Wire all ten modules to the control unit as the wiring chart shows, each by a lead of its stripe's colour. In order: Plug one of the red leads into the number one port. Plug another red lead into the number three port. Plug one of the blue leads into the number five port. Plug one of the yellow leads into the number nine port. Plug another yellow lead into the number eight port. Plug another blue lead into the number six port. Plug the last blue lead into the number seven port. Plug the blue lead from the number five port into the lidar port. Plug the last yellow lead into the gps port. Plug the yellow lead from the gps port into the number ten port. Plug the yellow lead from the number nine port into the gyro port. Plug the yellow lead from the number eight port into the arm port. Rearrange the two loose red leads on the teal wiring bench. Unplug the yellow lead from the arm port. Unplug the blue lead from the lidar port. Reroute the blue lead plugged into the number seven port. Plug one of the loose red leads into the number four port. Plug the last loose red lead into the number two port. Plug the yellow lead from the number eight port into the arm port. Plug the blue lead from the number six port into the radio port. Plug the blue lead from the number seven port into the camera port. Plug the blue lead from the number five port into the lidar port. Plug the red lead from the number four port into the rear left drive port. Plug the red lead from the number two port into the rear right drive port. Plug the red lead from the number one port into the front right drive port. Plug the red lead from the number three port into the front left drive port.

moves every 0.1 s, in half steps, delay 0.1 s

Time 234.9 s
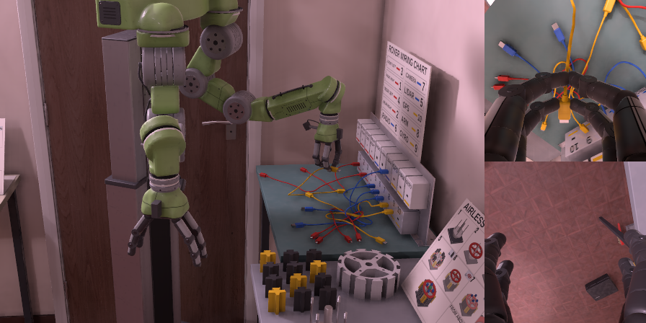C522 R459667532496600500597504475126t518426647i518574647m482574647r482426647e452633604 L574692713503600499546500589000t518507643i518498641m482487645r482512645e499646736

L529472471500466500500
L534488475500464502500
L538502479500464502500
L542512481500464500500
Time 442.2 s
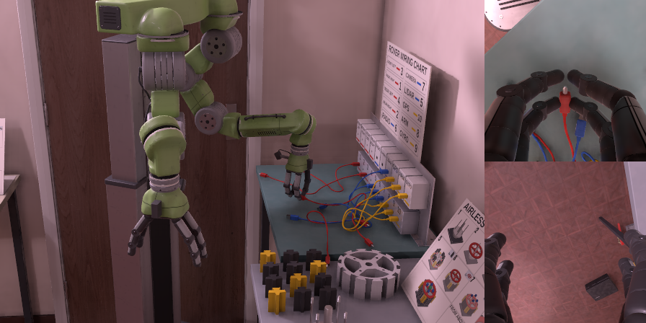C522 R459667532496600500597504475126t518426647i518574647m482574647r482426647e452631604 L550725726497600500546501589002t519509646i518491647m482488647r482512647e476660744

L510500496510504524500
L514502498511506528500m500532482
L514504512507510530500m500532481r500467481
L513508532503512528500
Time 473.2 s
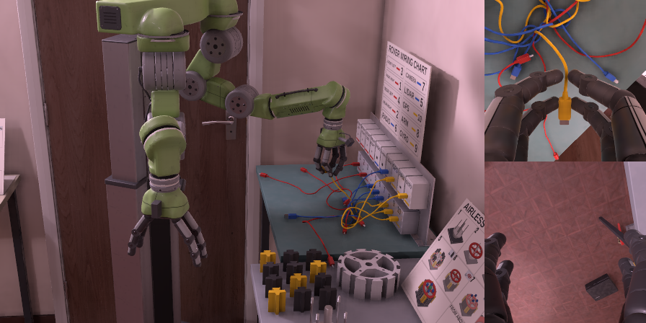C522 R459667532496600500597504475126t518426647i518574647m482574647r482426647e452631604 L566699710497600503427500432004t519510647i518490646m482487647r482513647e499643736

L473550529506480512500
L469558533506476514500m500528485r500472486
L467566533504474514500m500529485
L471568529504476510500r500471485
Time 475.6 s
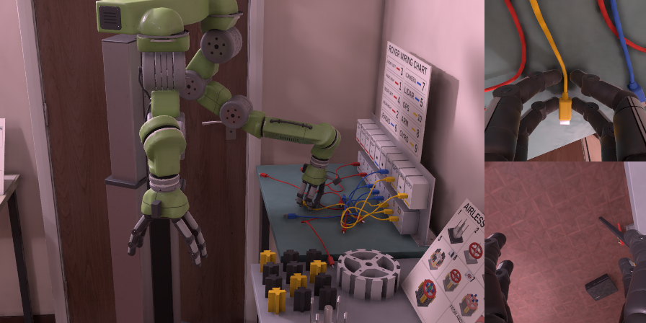C522 R459667532496600500597504475126t518426647i518574647m482574647r482426647e452631604 L552733719480598507455497411015t519516647i518485646m482487646r482513646e495653739

Li500492501m500522486r500477486
Li500495501m500521488r500478487
Li500497501m500520489r500478488
Li500498501m500520491r500479489
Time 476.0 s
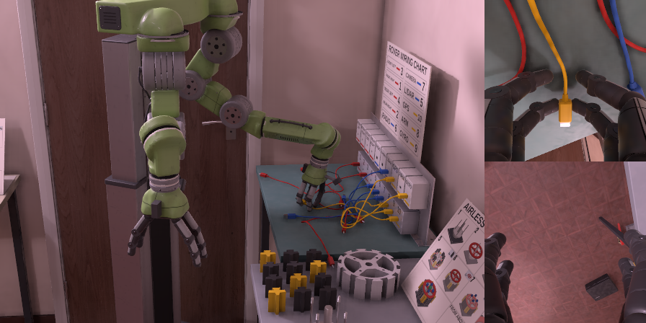C522 R459667532496600500597504475126t518426647i518574647m482574647r482426647e452631604 L552733719480598507455497411024t519519647i518478646m482487643r482513644e495653739

Li500499501m500519491r500480490
L498498502i500500501m500518492r500481491
L498496502m500517493r500482492
L500494502i500501501m500516494r500483492
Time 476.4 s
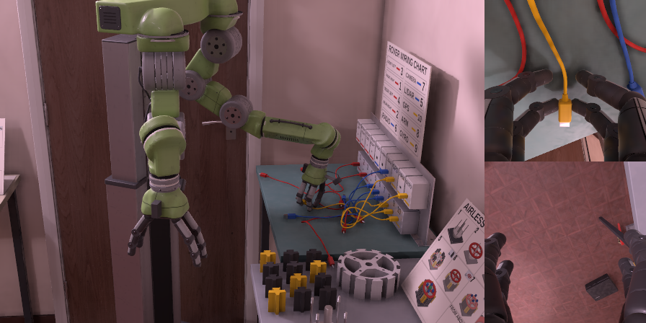C522 R459667532496600500597504475126t518426647i518574647m482574647r482426647e452631604 L552733719480598507455497411024t519519647i518478647m482487643r482513644e495653739

L500488502i500503500m500515495r500484493
L498482502r500485494
L500472500500502500500m500514496r500486495
L502458496498508500500m500513496
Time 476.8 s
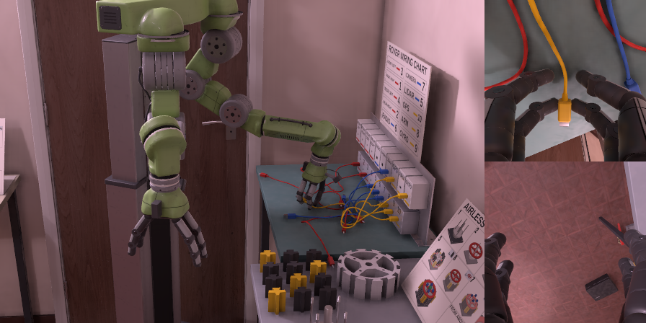C522 R459667532496600500597504475126t518426647i518574647m482574647r482426647e452631604 L552730719480598507454497411022t519519647i518480647m482487645r482513644e494651739

L506448490496516500500m500512496r500487495
L510444486496526500500m500511496r500488496
L514444482494532498500m500510496r500489496
L516444480494534498500m500509497r500490497
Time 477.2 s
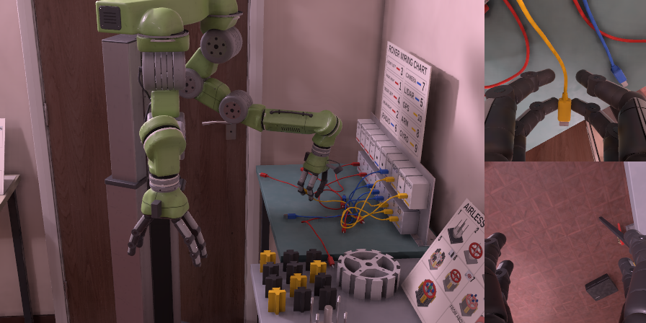C522 R459667532496600500597504475126t518426647i518574647m482574647r482426647e452631604 L553719717482598507442495419022t519519647i518481647m482486645r482513645e495647738

L516444478494536498500r500491497
L516444478492536500500m500508497r500492497
L516446478494536500500m500507498r500493498
L520450476494536500500m500506498r500494498
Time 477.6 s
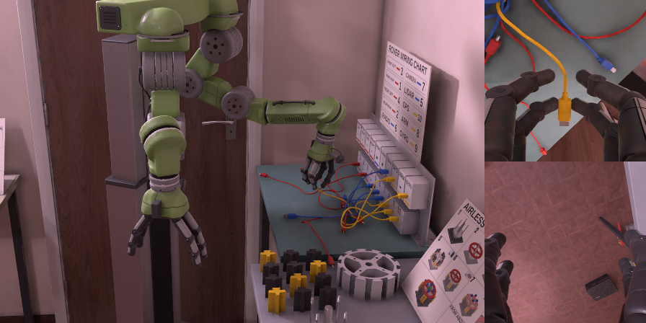C522 R459667532496600500597504475126t518426647i518574647m482574647r482426647e452631604 L556708713485599507425493434022t519519647i518481647m482486646r482514645e497644737

L520456474496538498500m500505498r500495498
L521464472496538498500m500504498r500495498
L521470470496536498500r500496498
L523474470498536498500m500503499r500497499
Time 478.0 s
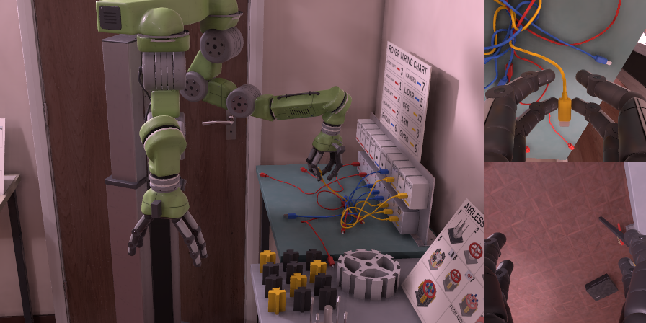C522 R459667532496600500597504475126t518426647i518574647m482574647r482426647e452631604 L562698708488599507408492461022t519519647i518481647m482485646r482514645e503641733

L523476470498536496500m500502499r500498499
L523476470496538496500r500499499
L523474470496538496500m500501500r500499500
L521474470496536496500m500501500r500501500
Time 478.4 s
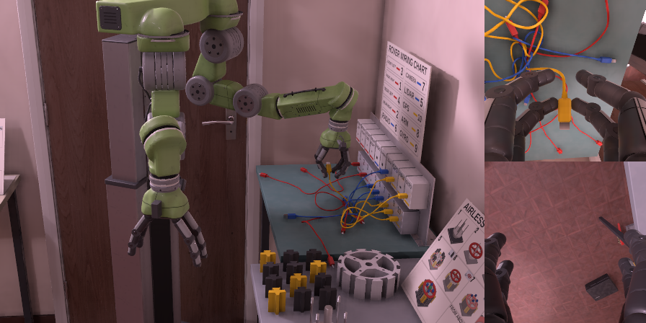C522 R459667532496600500597504475126t518426647i518574647m482574647r482426647e452631604 L567693702493599508401494487022t519519647i518481647m482485645r482515645e509640729

L521474468496536496500m500499500
L523476470496536496500m500499500r500501500
L525474470496538496500m500497501r500502501
L523474468496538498500m500497501r500503501
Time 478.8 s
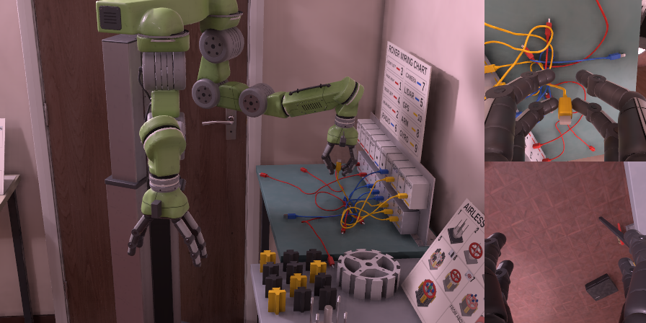C522 R459667532496600500597504475126t518426647i518574647m482574647r482426647e452631604 L573689697497600508401496511022t519519647i518481647m482485646r482516646e512639726

L521474468496536498500
L523476470496536498500
L523476472496538498500
L523476472494538498500
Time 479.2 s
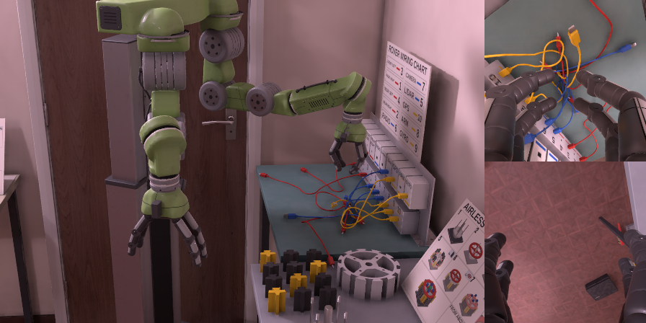C522 R459667532496600500597504475126t518426647i518574647m482574647r482426647e452631605 L580683689500600506409498541022t519519647i518481647m482482647r482518646e519636721

L525480472494536498500
L530484473496536498500
L534490475498536498500
L538498477498536498500
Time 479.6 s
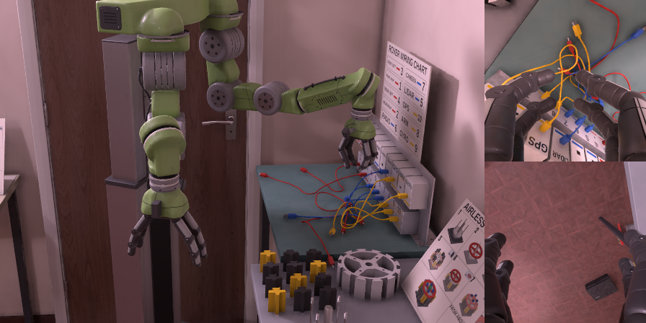C522 R459667532496600500597504475126t518426647i518574647m482574647r482426647e452631605 L587680683501600503423499564022t519519647i518481647m482482647r482518646e526634716

L540504479498538498500
L544508481500538498500
L544508481500538496500
L544508481500536496500
